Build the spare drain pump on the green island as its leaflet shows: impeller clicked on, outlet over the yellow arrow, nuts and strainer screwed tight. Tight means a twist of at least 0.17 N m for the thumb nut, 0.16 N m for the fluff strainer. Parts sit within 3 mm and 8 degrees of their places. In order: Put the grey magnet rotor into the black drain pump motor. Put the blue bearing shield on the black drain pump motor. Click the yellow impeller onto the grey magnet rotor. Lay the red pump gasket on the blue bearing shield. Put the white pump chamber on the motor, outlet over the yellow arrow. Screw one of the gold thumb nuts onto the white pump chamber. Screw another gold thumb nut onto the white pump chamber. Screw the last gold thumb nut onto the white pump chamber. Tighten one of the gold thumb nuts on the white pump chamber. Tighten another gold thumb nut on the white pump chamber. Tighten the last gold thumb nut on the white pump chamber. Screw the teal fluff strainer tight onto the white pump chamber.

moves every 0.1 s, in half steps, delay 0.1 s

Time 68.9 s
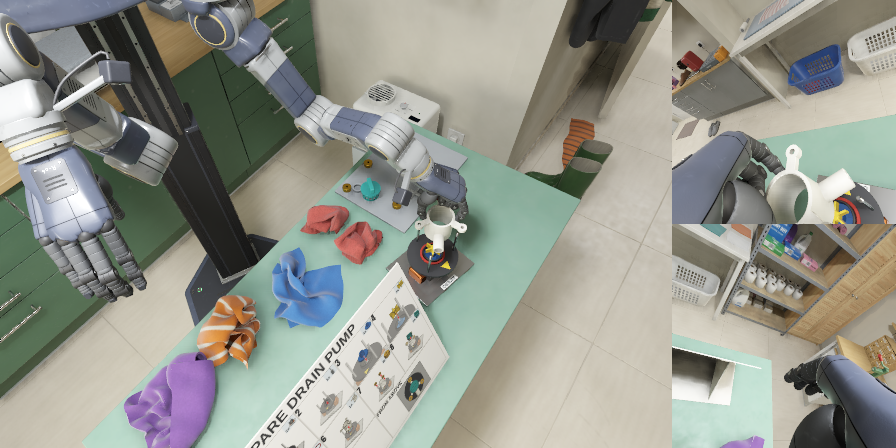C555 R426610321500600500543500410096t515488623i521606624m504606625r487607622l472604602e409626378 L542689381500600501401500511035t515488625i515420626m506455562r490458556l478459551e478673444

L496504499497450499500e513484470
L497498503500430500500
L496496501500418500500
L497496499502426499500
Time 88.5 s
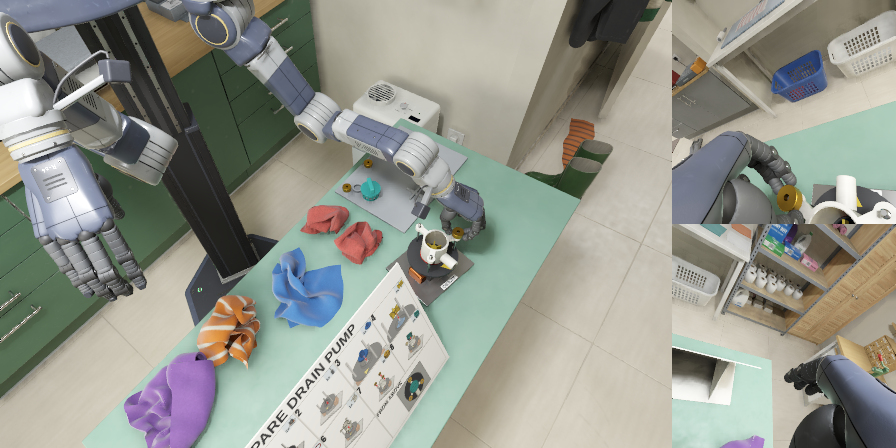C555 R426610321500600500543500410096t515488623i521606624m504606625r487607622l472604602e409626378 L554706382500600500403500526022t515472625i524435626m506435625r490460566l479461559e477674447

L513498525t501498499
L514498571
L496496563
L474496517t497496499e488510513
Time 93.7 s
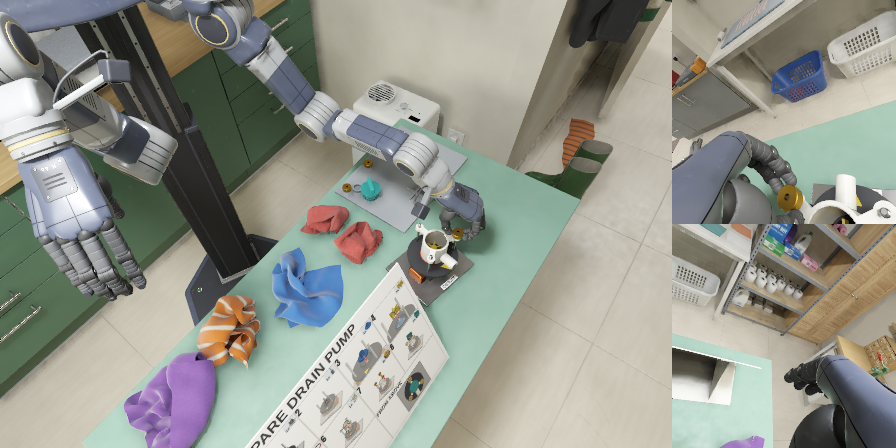C555 R426610321500600500543500410096t515488623i521606624m504606625r487607622l472604602e409626379 L554706383500600500403500526022t515472624i524435625m506435625r490460566l479461559e478674448

L508498493
L516500554t505495499
L506500572
L487500547t494493499
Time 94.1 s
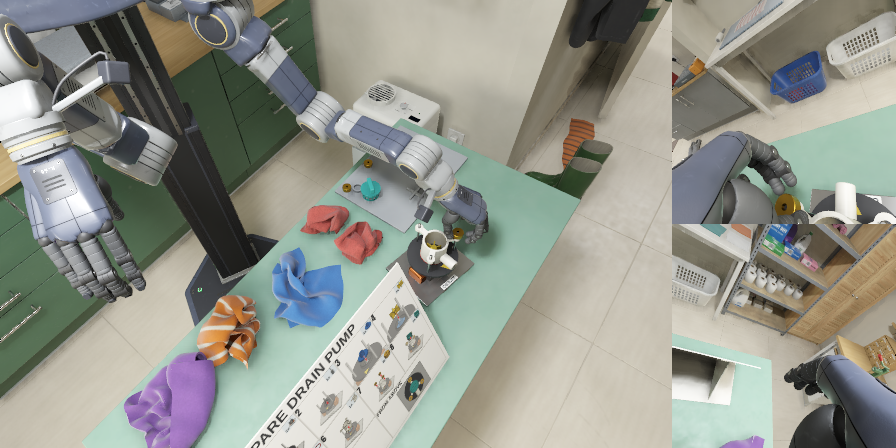C555 R426610320500600500543500410096t515488623i521606624m504606625r487607622l472604602e409626378 L556706383500600500404500527026t521476625i524435625m506435625r490460566l479461559e478673447

L469498485t498498500
L467498431t499500500
L482498441t500501500
L504498494i500506499
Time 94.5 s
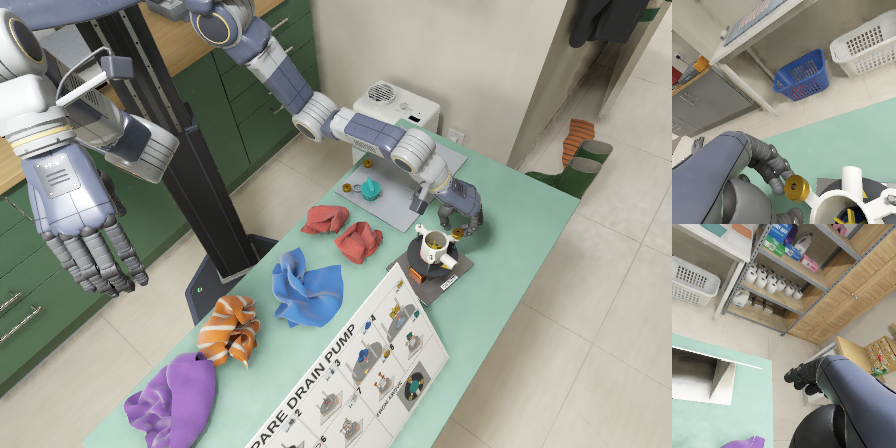C555 R427610322500600500544500410096t515488623i521606624m504606625r487607622l472604602e409626379 L553706383500600500403500525023t515470624i524431626m506434626r490460566l479461559e476675447

L512500521i500501500
Lm500504499
Lt499500500m500501500
Lt498500500
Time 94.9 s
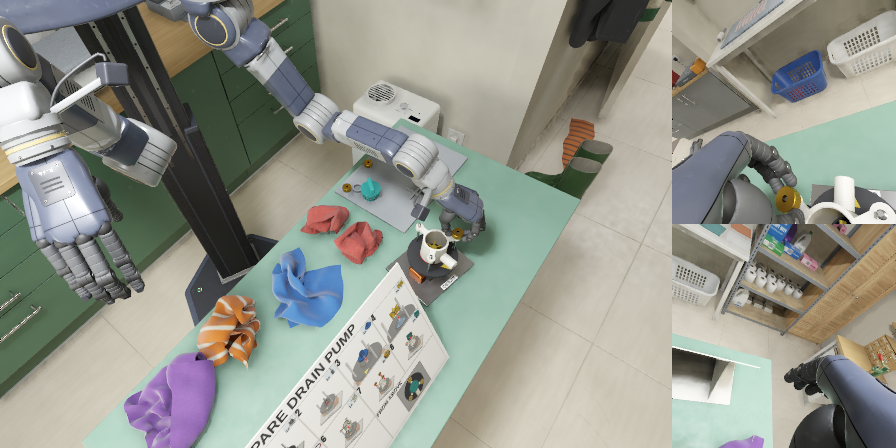C555 R425610320500600500543500410096t515488623i521606624m504606625r487607622l472604602e409626378 L554706382500600500404500526021t516471624i524436625m506435625r490460566l479461559e477674447

hold
hold
L496492501t498503500i500496500m500496500e508496504
L494482506500502500500t498504500
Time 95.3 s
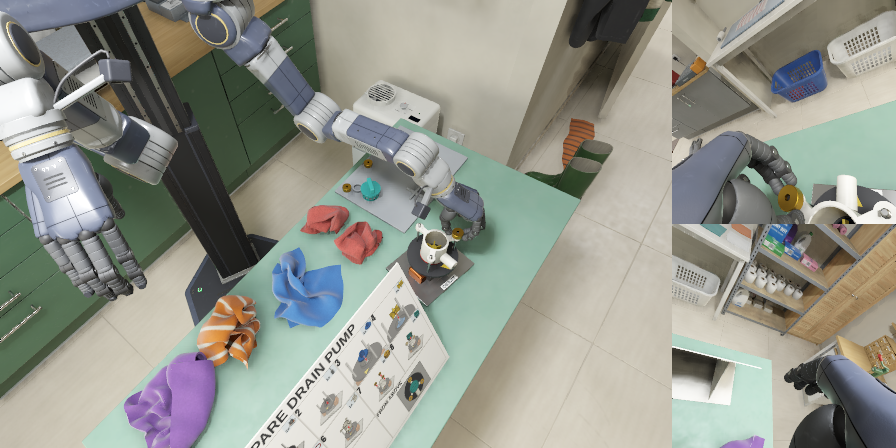C555 R426610321500600500543500410096t515488623i521606624m504606625r487607622l472604602e409626378 L554706383500600500403500526022t516472624i524435626m506436625r490460566l479461559e477674447

L486472515499508498500t500507500i500494500m500493500
L471468525499512498500t501503500i500497500m500497500
L454468539500518500500t501504500i500496500m500496500
L440470553500524500500
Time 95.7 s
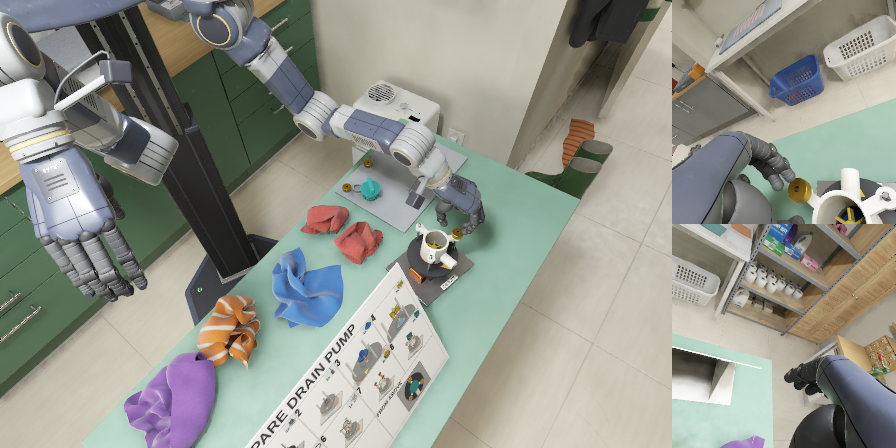C555 R426610321500600500543500410096t515488623i521606624m504606625r487607622l472604602e409626378 L551701386500600500405500531033t514477624i524429626m506429626r490460566l479461559e476675450

L429482563500528500500
L423496571501530502500
L420506574501530502500
L420512574500530500500
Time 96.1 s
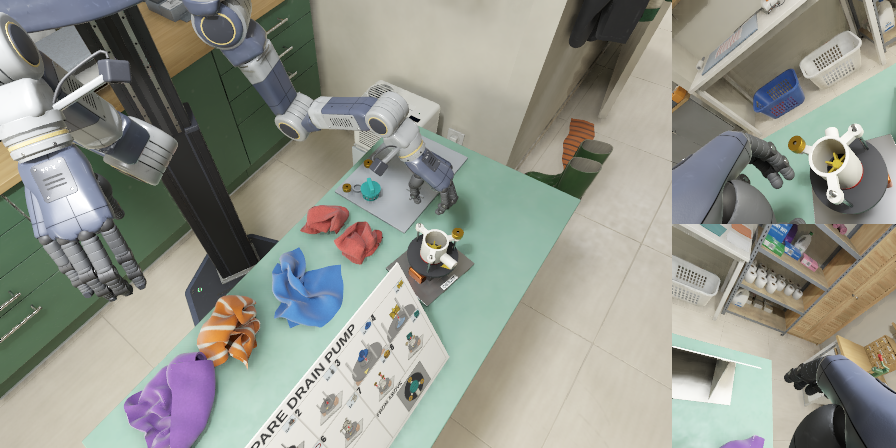C555 R426610321500600500543500410096t515488623i521606624m504606625r487607622l472604602e409626378 L537698400500600500413501550037t515479624i524427626m506427626r490460566l479461559e461682458

L420518574503532501500
L420522574503532501500
L422526574501532502500
L424530573501532502500
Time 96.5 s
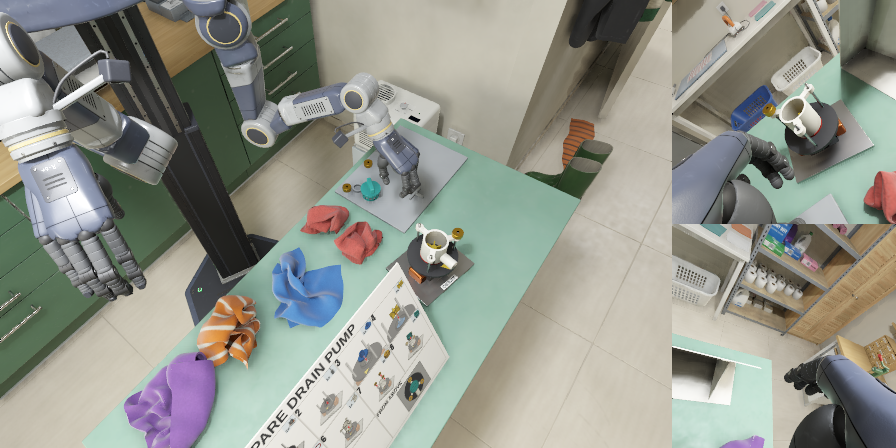C555 R426610321500600500543500410096t515488623i521606624m504606625r487607622l472604602e409626378 L519701416501600500427500569037t515480624i524427626m506427626r490460566l479461559e438687458

L426538572501530502500
L428544572500530500500
L433550568500532500500
L438556560501530502500
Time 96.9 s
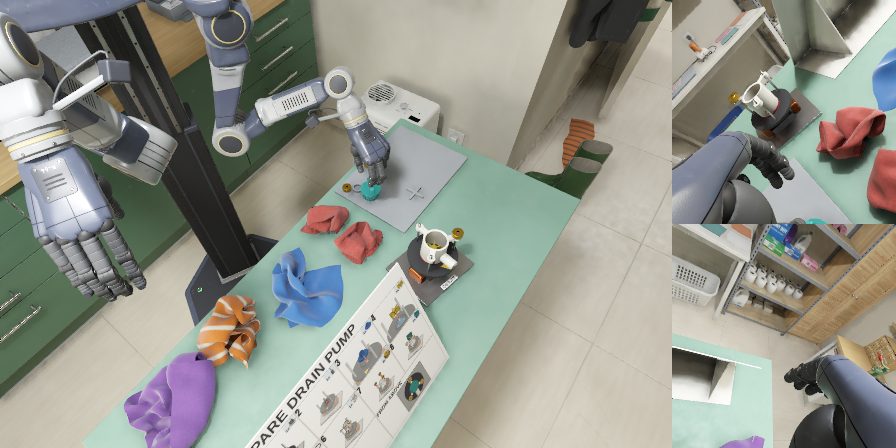C555 R426610321500600500543500410096t515488623i521606624m504606625r487607622l472604602e409626378 L503709432501600500445501584037t515480624i524427626m506427626r490460566l479461559e420685449

L449556549501526502500e480494492
L463550538501522502500
L476538523501514502500
L488526513501508502500
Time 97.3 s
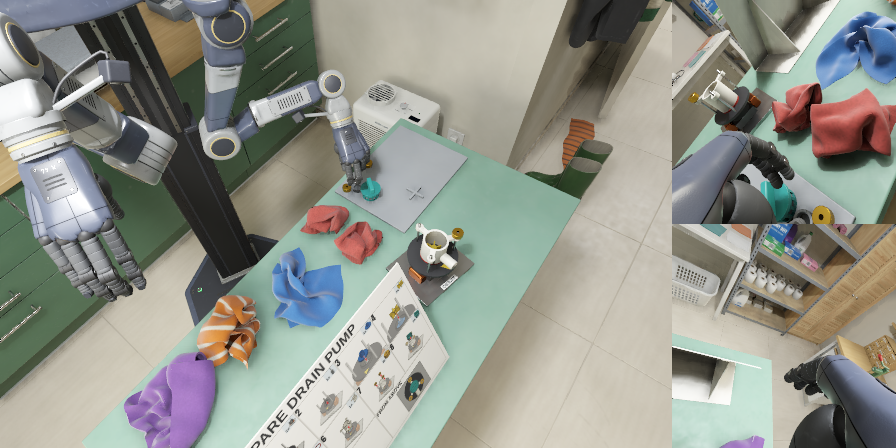C555 R426610321500600500543500410096t515488623i521606624m504606625r487607622l472604602e409626378 L492722443500600499465501594037t515480624i524427626m506427626r490460566l479461559e415683446

L494512506
L496502501502502499500
hold
hold
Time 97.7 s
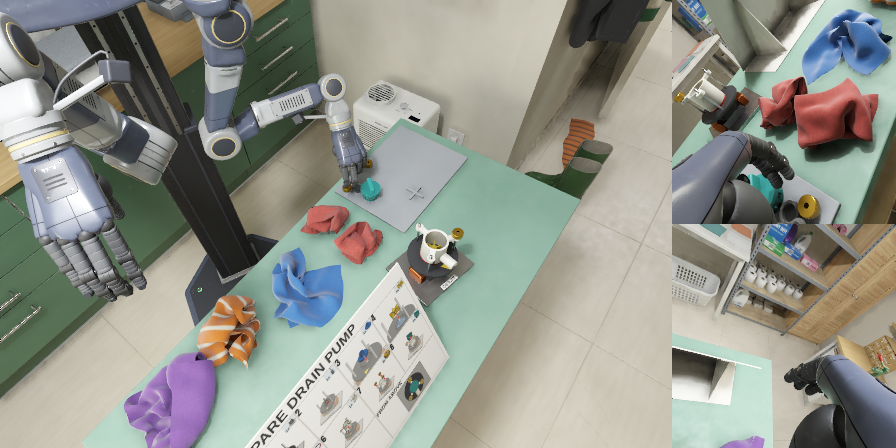C555 R426610321500600500543500410096t515488623i521606624m504606625r487607622l472604602e409626378 L491725444500600500467500595037t515480624i524427626m506427626r490460566l479461559e415683446

hold
hold
L498500501
L500500500
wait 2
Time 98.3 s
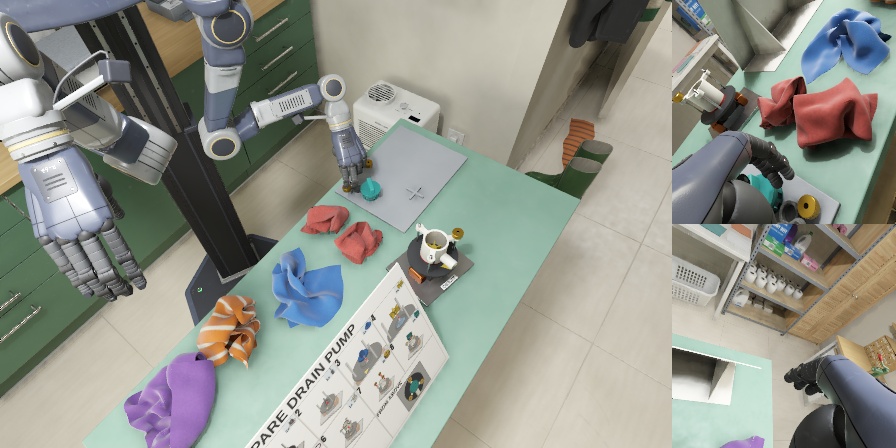C555 R426610321500600500543500410096t515488623i521606624m504606625r487607622l472604602e409626378 L491725444500600500467500595037t515480624i524427626m506427626r490460566l479461559e415683446

hold
L496506501
L496514501
L498524501
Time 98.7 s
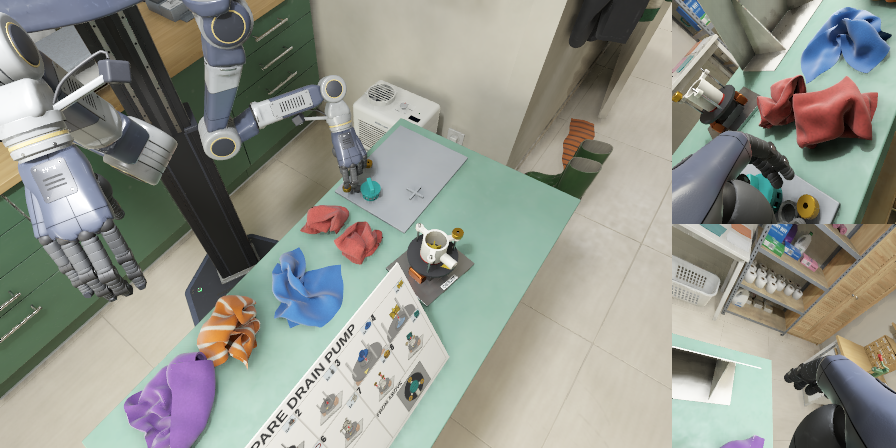C555 R426610321500600500543500410096t515488623i521606624m504606625r487607622l472604602e409626378 L491726444500600500467500595037t515480624i524427626m506427626r490460566l479461559e415683446

L498532501
L498534501
L498532501
L496522501
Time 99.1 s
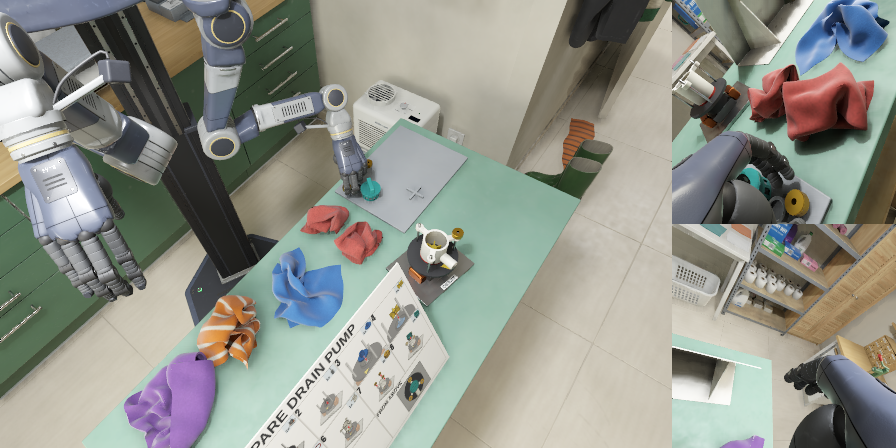C555 R426610321500600500543500410096t515488623i521606624m504606625r487607622l472604602e409626378 L491733444500600500467500595037t515480624i524427626m506427626r490460566l479461559e415683446

L497512503
L498506501
hold
hold
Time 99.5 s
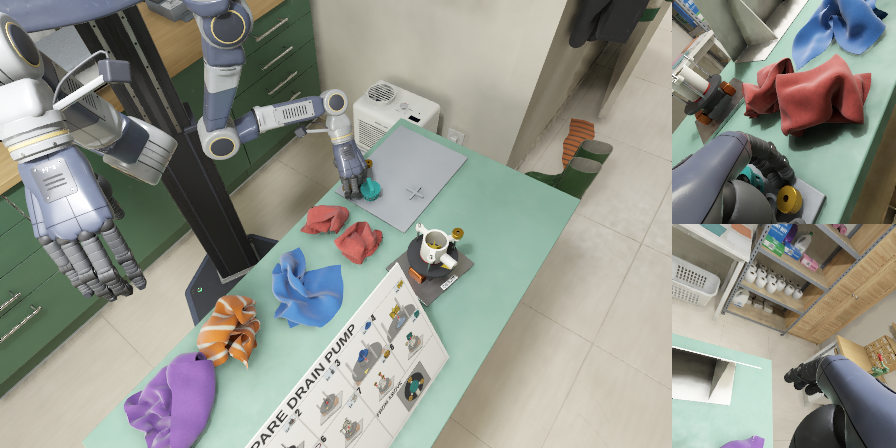C555 R426610321500600500543500410096t515488623i521606624m504606625r487607622l472604602e409626378 L491736444500600500467500595037t515480624i524427626m506427625r490460566l479461559e415683446

Lt500494500i500505500m500505500
Li500506500
Lt500494500i500506500m500505500
Lt500495500i500506500m500505500
Lt500495500i500506500m500505500
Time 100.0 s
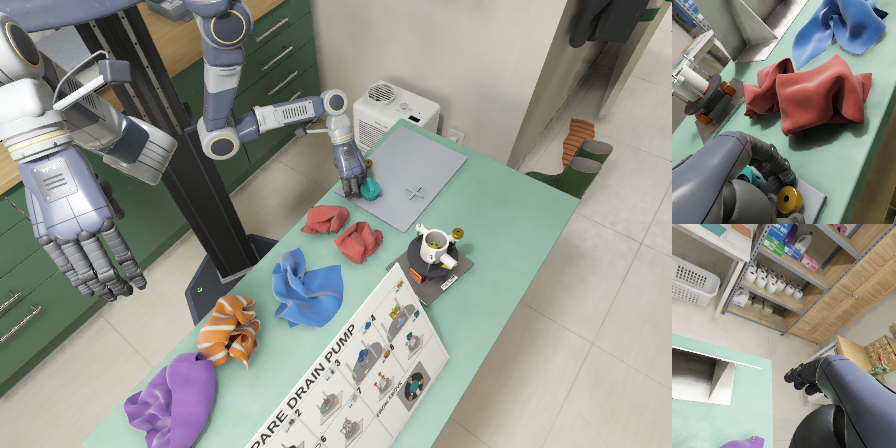C555 R426610321500600500543500410096t515488623i521606624m504606625r487607622l472604602e409626378 L491736444500600500467500595027t515474624i524432626m506432625r490460566l479461559e415683446

Li500506500m500505500
Lt500500499m500506500
Lt500497499i499503499m500502499
Lt501491497i499504498m500503498r500500499l500500499
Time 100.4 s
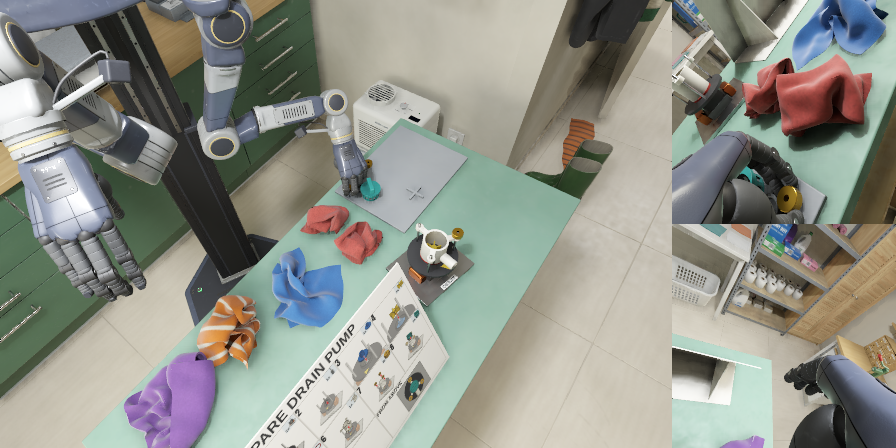C555 R426610321500600500543500410096t515488623i521606624m504606625r487607622l472604602e409626378 L491736444500600500467500595020t515472625i524437626m506437626r490460566l479461559e415683446

Lt501485496i499505498m500503497r500500497l500500497
Lt502485496i499506498m500505498l501500497
Lr500500497
Lt502488497r500500497l501499497
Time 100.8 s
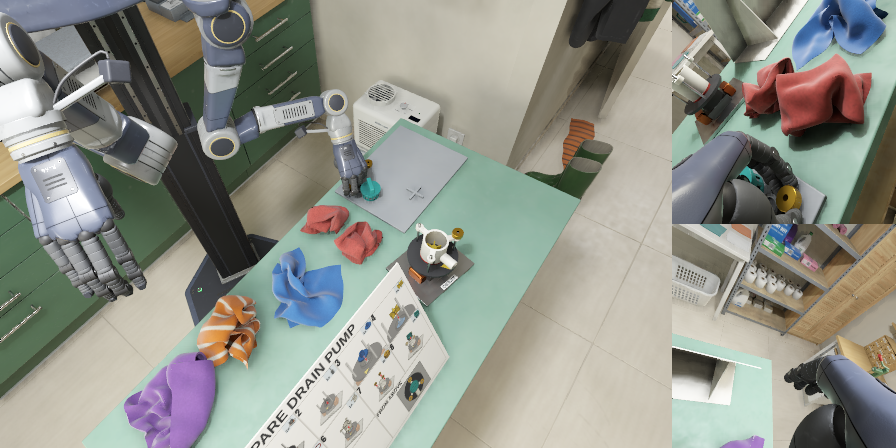C555 R426610321500600500543500410096t515488623i521606624m504606625r487607622l472604602e409626378 L491736444500600500467500595018t515470624i524438625m506437625r490460564l479461557e415683446

hold
Lr500500497
Lr500500497l500500498
L497490499500498500500
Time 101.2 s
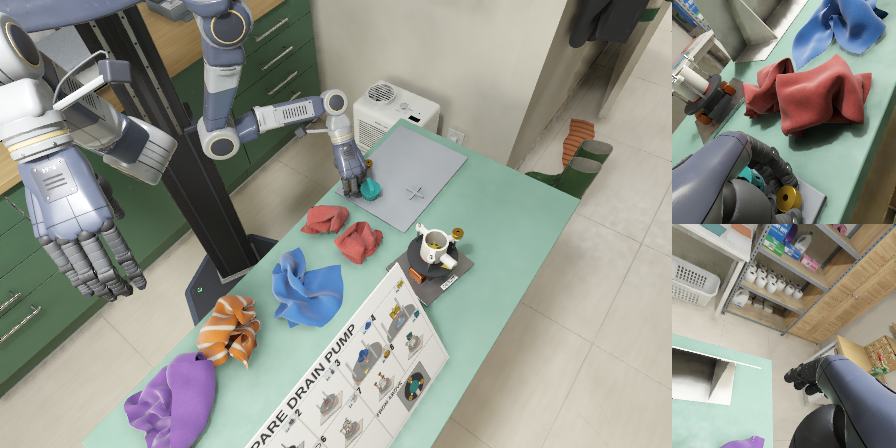C555 R426610321500600500543500410096t515488623i521606624m504606625r487607622l472604602e409626378 L491736444500600500467500595018t515470624i524438625m506437625r490460560l479460554e415683446

L500478494500496500500
L506462481500492500500r500499498l500499499
L512448468500488500500
L520438453500484500500
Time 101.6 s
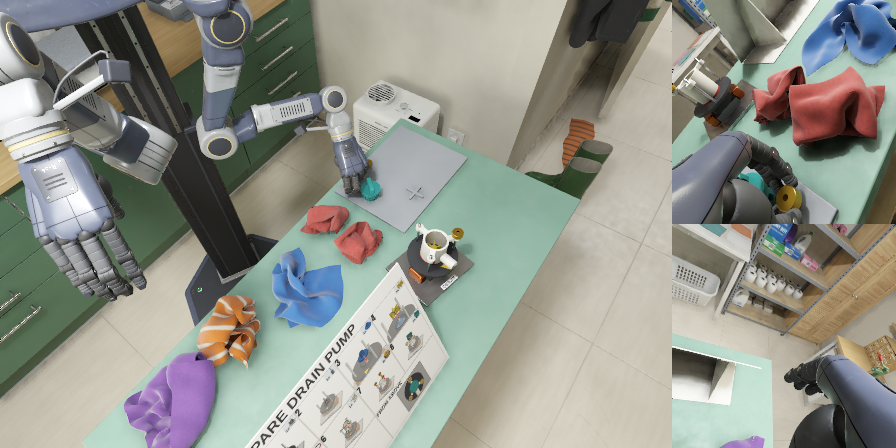C555 R426610321500600500543500410096t515488623i521606624m504606625r487607622l472604602e409626378 L493730441500600500463500593018t515470624i524438625m506437625r490460558l479460552e414683446

L527432438499480498500r499499499l500499499
L534432429497478499500
L539436423498476501500
L542442420500476500500r500498499
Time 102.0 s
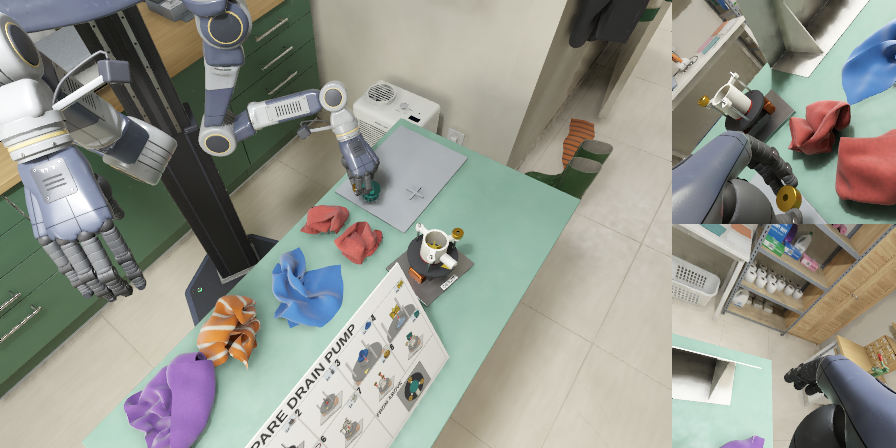C555 R426610321500600500543500410096t515488623i521606624m504606625r487607622l472604602e409626378 L500716427500600500449500586018t515470624i524438625m506437625r490459557l478459551e414683450

L544446419499476498500
L548450418497476499500
L548456418498476501500
L550460417500476500500
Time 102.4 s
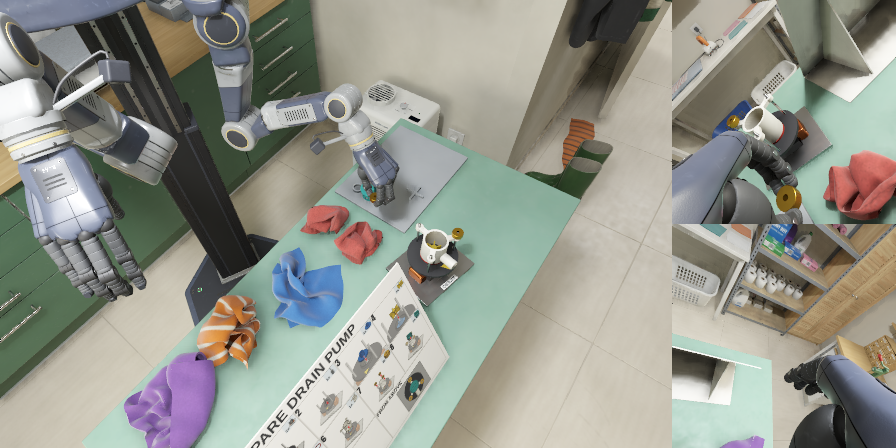C555 R426610321500600500543500410096t515488623i521606624m504606625r487607622l472604602e409626378 L511704408500600500434500575018t515470624i524438625m506437625r490457556l478458551e429686456

L551462416499476498500e621490507
L553468416497476499500
L556476417498476501500
L555484415498476501500
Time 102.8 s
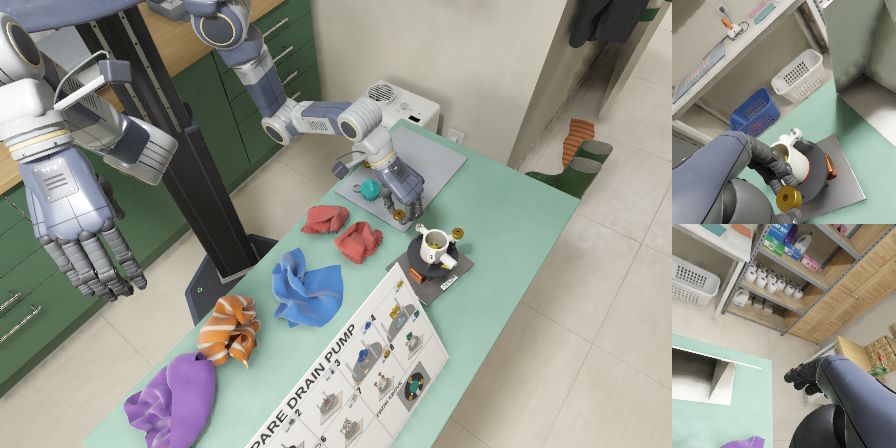C555 R426610321500600500543500410096t515488623i521606624m504606625r487607622l472604602e409626378 L523697389500600501422500562018t515470624i524438625m506437625r490457556l478458551e455684457

L553496422499476498500
L545508434497480499500
L535516450497484499500
L521518469499488498500
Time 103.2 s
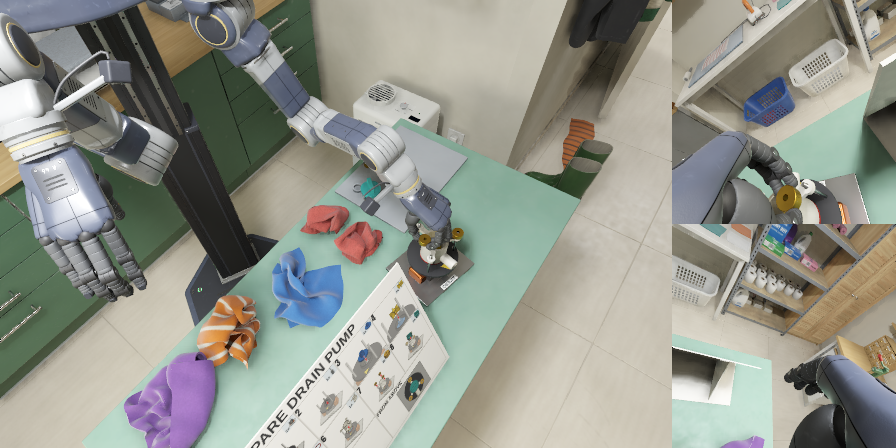C555 R426610321500600500543500410096t515488623i521606624m504606625r487607622l472604602e409626378 L535697372500600501413500549018t515470624i524438625m506437625r490457556l478458551e473677448

L510516486498492501500
L503510497498496501500
hold
hold
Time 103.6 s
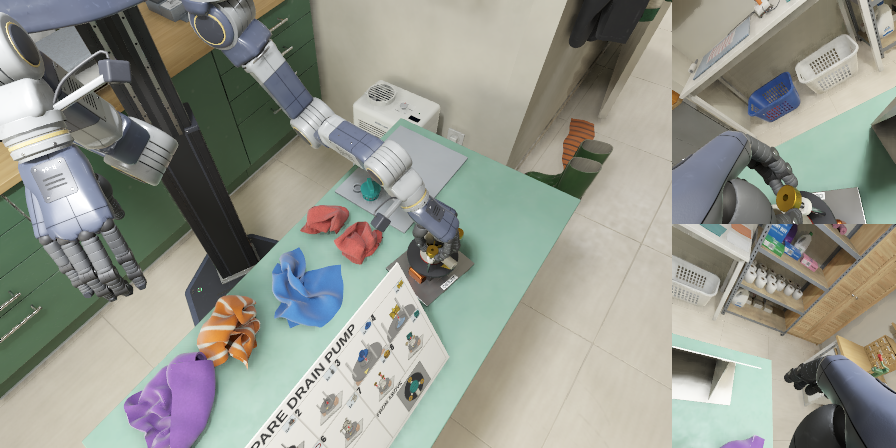C555 R426610321500600500543500410096t515488623i521606624m504606625r487607622l472604602e409626378 L537700368500600500410500544018t515470624i524438625m506437625r490457556l478458551e475675444

hold
L498500501
L499502503
L497506503t503488497i499507498m500506497
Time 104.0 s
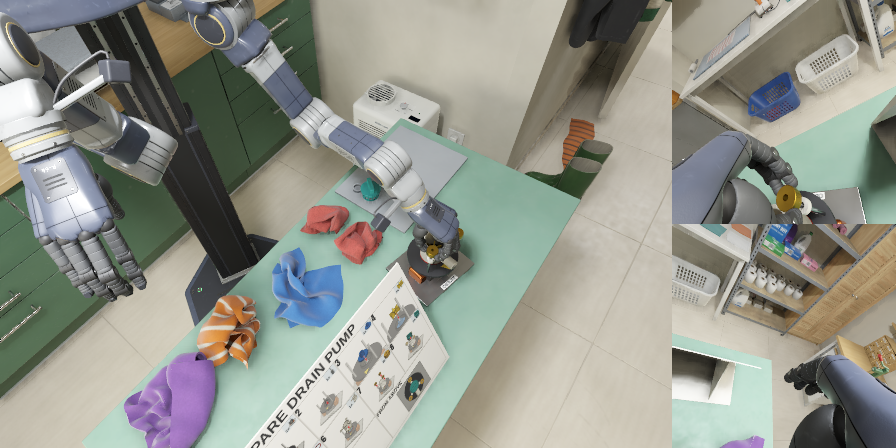C555 R426610321500600500543500410096t515488623i521606624m504606625r487607622l472604602e409626378 L537701368500600500410500544018t515470624i524438625m506437625r490457556l478458551e475675444

L497510503
L496510501
L496510501
L496512501
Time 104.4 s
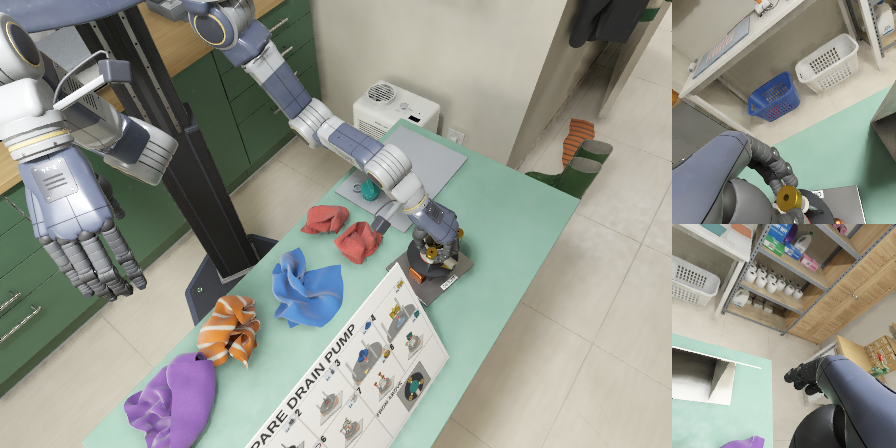C555 R426610321500600500543500410096t515488623i521606624m504606625r487607622l472604602e409626378 L537703369500600500410500544018t516470624i524438625m507438625r490457556l478458551e474676444

L496510501
L496506501
L496504501
hold
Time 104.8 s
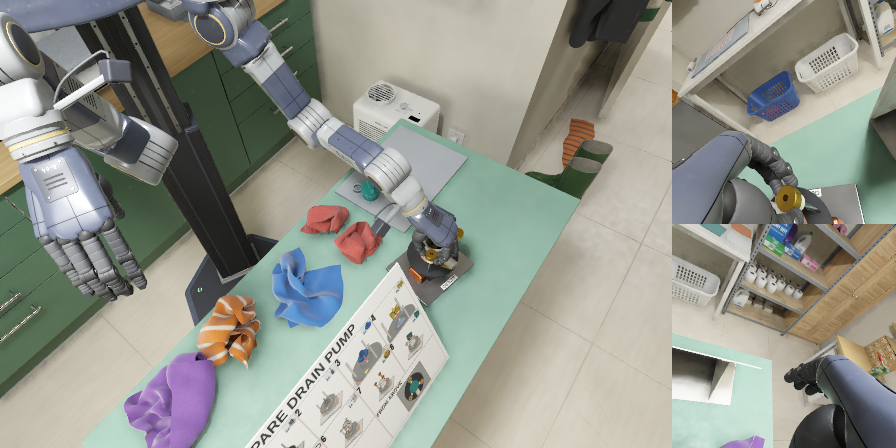C555 R426610321500600500543500410096t515488623i521606624m504606625r487607622l472604602e409626378 L537705369500600500410500544017t516470624i524438625m507438625r490457556l478458551e473676445

hold
hold
L496500501500528500500e509496514
L496500501500558500500
L496500501500580500500
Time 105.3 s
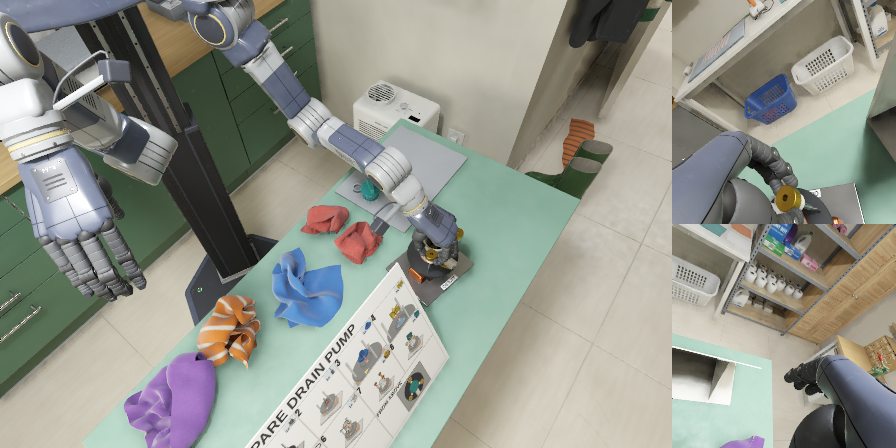C555 R426610321500600500543500410096t515488623i521606624m504606625r487607622l472604602e409626378 L537705369500600500418500557017t516470624i524438625m506438624r490457556l478458551e474676448

L496500501500596500500t501489497i499506498m499504498
L498500501500602500500
L499500503500602500500t500491498i499505499m500504499
L499498503500590500500t500496499i499502500m500501500
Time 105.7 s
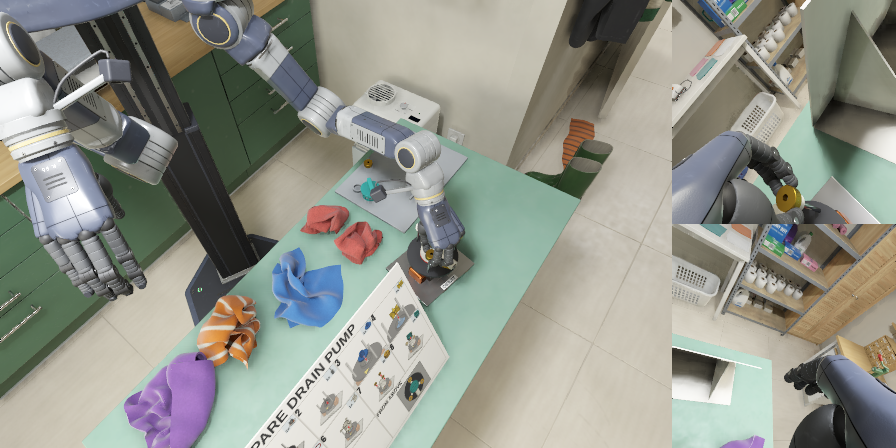C555 R426610321500600500543500410096t515488623i521606624m504606625r487607622l472604602e409626378 L537705369500600501476499597017t516470624i524438625m506438624r490457556l478458551e485669450

L496498501498572501500t500501500i500499500m501499500
L478498499498538501500
L458496496500502500500
L497496492500486500500
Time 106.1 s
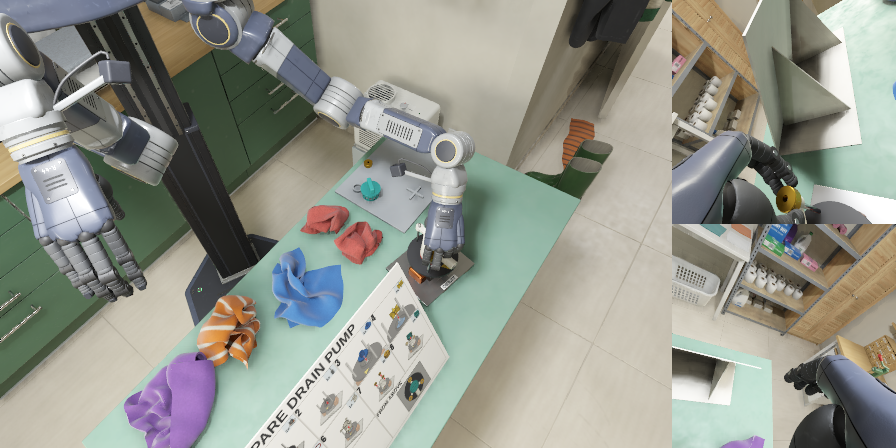C555 R426610321500600500543500410096t515488623i521606624m504606625r487607622l472604602e409626378 L536705368500600500518500598021t516472624i524437625m506436625r490457556l478458551e489664447

L561496492500482500500i500498500r500501502l500501501
L564496507500482500500t498499500m500499501l501502503
L528498524500482500500t496496499e504500518
L468502524500480500500r500503503l501501505e471534538
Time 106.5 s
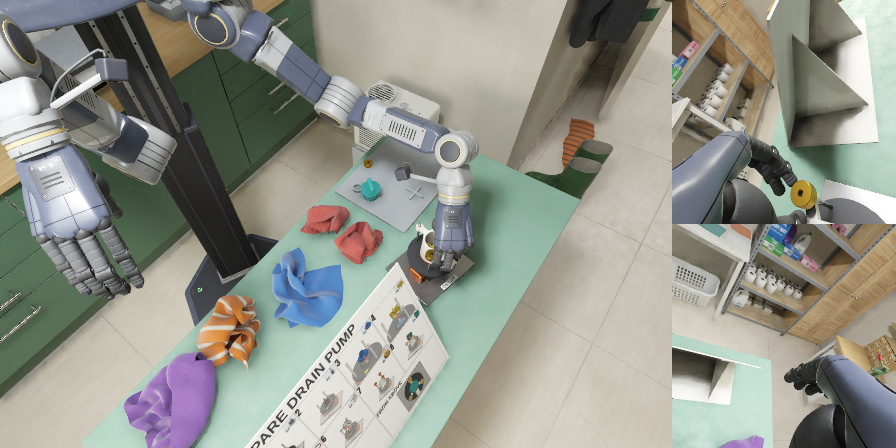C555 R426610321500600500543500410096t515488623i521606624m504606625r487607622l472604602e409626378 L542705368500600500507500600021t517472624i524435625m507436624r490458557l478459552e491662445

L416498508499482498500i499500500r500503504
L420496490500484500500i500504499
L464498475501484502500i499504499l500500502
L530496483500482500500i500501500r500500502
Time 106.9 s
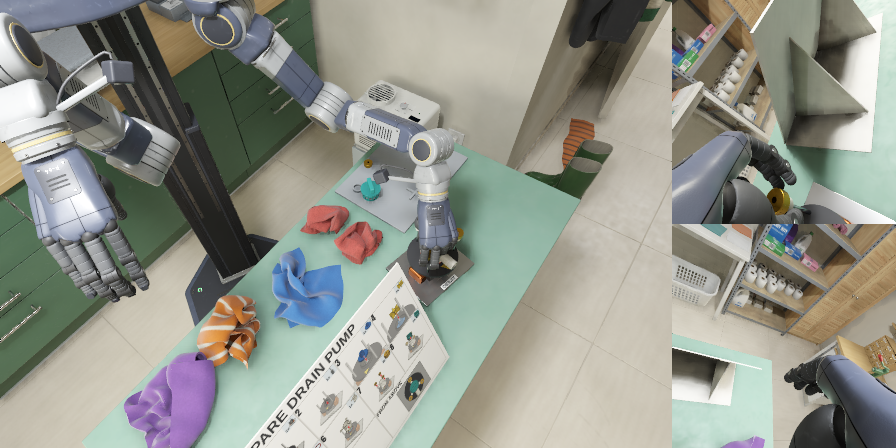C555 R426610321500600500543500410096t515488623i521606624m504606625r487607622l472604602e409626378 L533705369500600500492500600022t515471624i524434625m507433626r490461561l479461557e482671452

L580500504500482500500t500500501l500500502
L565502524500482500500r500500502
L519498531500482500500t496496500
L458498514500482500500r500499501
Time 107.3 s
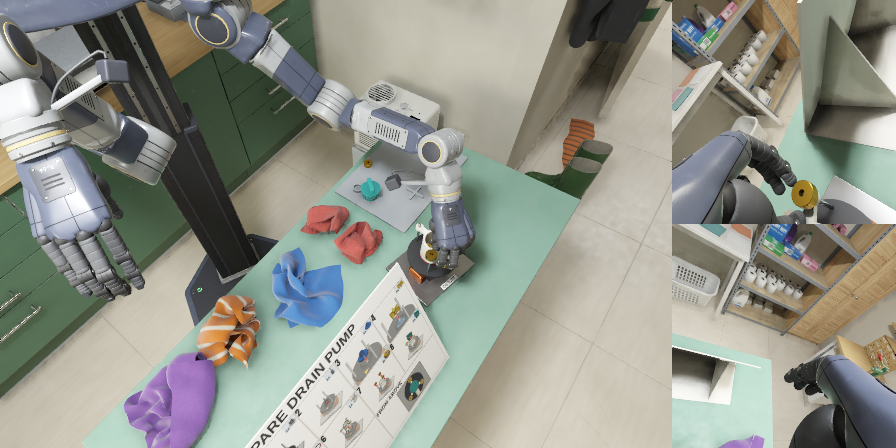C555 R426610321500600500543500410096t515488623i521606624m504606625r487607622l472604602e409626379 L543705369500600500478500598022t516472625i524435625m507435625r490461564l479461559e486667449

L415496487499482498500r500499501
L426498469500484500500r500499501
L469500466503484501500i500505499r500499501
L533498493502482499500i500501500r500500501e526482489
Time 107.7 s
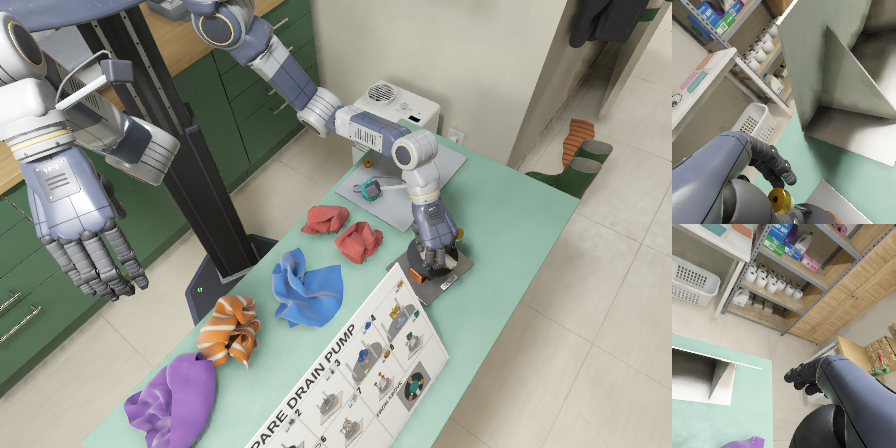C555 R426610321500600500543500410096t515488623i521606624m504606625r487607622l472604602e409626378 L533705368500600499465501593023t515471625i524434626m507433626r490460565l479461559e478674451

L575500527500482500500
L558500543498482501500
L513498538497482499500t496495499
L457500504500484500500
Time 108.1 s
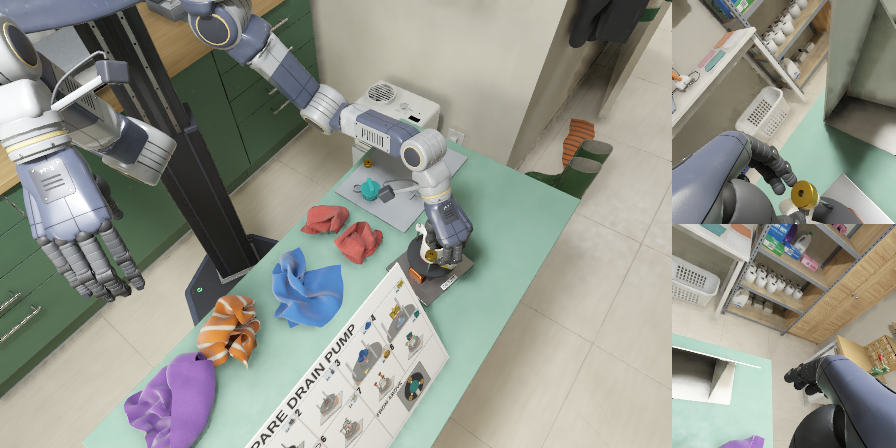C555 R426610321500600500543500410096t515488623i521606624m504606625r487607622l472604602e409626378 L542705371500600500452500588022t515473625i524435626m507435625r490460566l479461559e481672451

L422496464502484499500
L435496448500484500500t501500500
L479500459500484500500
L533500503500482500500
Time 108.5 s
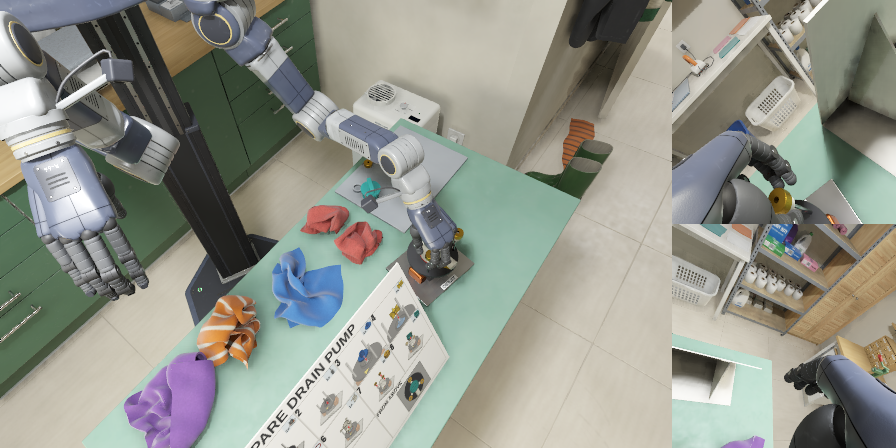C555 R426610321500600500543500410096t515488623i521606624m504606625r487607622l472604602e409626378 L533705365500600500439501579022t515471625i524435626m507434626r490460566l479461559e476675448

L566498549500482500500
L543498557500482500500
L502498542500482500500t495495499
L457500492500484500500e483512500
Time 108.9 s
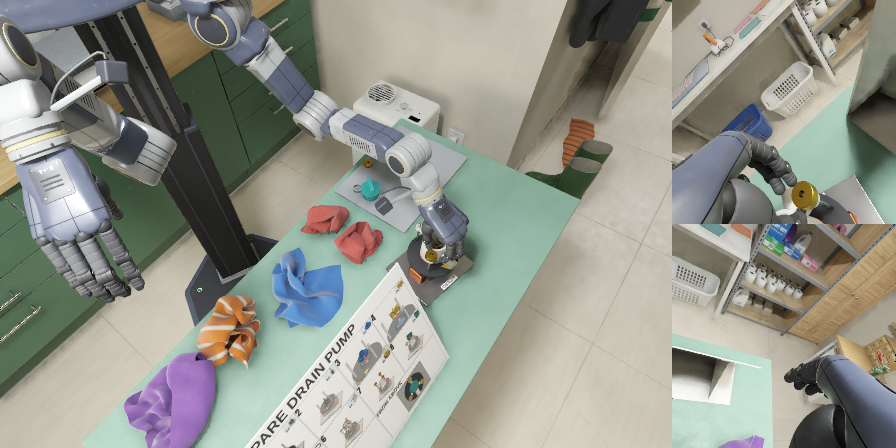C555 R426610321500600500543500410096t515488623i521606624m504606625r487607622l472604602e409626378 L542705372500600500429500571023t516473625i524435626m507435625r490460566l479461559e476675450

L436498444501482497500
L454498434500484500500
L492498458501484502500m500503499
L530496513500482500500
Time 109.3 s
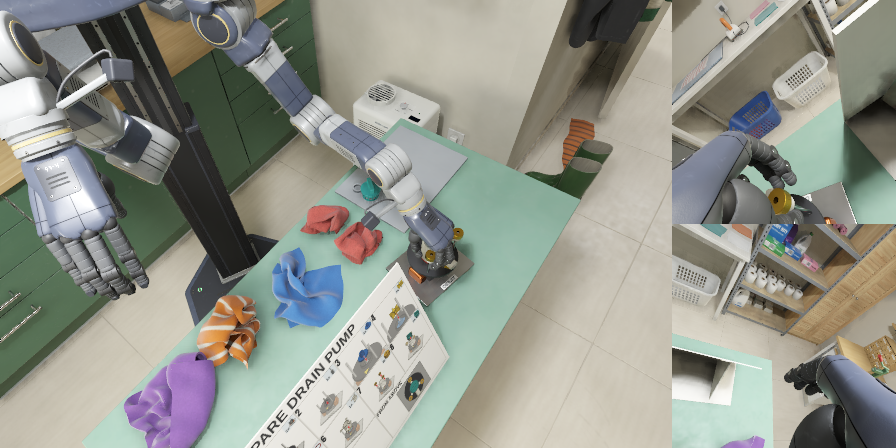C555 R426610321500600500543500410096t515488623i521606624m504606625r487607622l472604602e409626378 L534706365500600500420500560023t515471625i524435626m507433626r490460566l479461559e474676447

L547498562500484500500
L523500549500484500500
L491498503499482498500
L474500479500488500500
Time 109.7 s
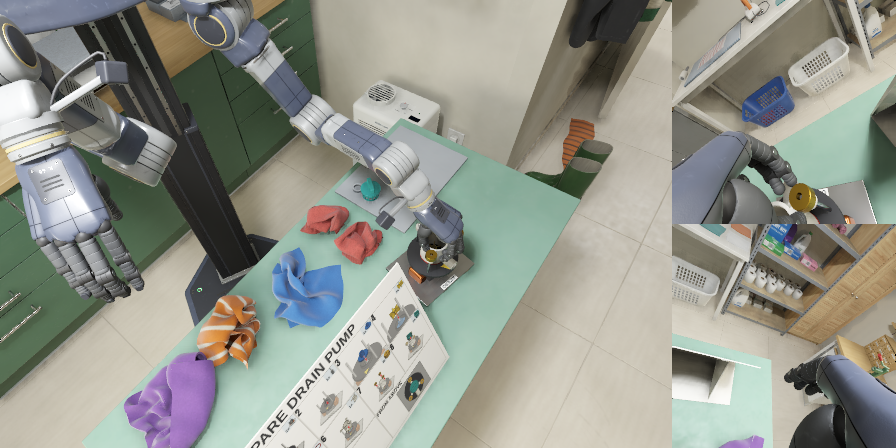C555 R426610321500600500543500410096t515488623i521606624m504606625r487607622l472604602e409626378 L540705371500600500413500549022t516473625i524435626m506435625r490460566l479461559e475676447

L485498486
hold
hold
Lt501499499
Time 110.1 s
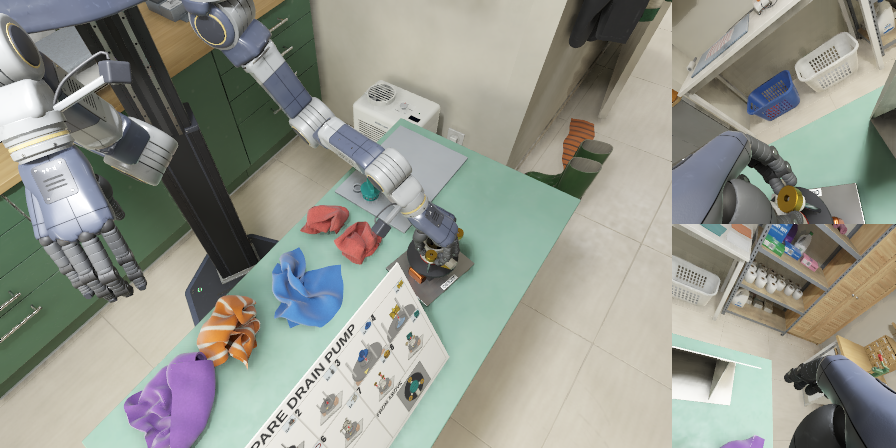C555 R426610321500600500543500410096t515488623i521606624m504606625r487607622l472604602e409626378 L538706369500600500410500544022t514472625i524435626m506435625r490460566l479461559e474676445

Lt502498499
hold
hold
hold
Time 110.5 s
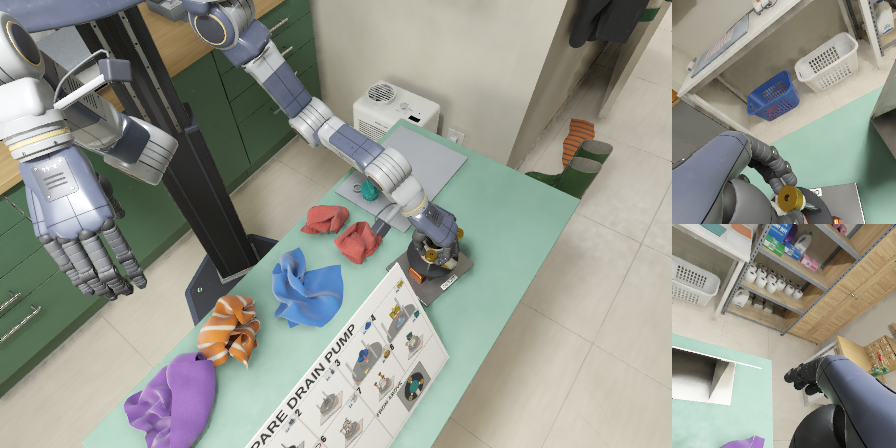C555 R426610321500600500543500410096t515488623i521606624m504606625r487607622l472604602e409626378 L538706369500600500410500544022t515472624i524435626m506435625r490460566l479461559e474676445

L492498477
L494498464t500498500
L514498510
L528498562e495506534
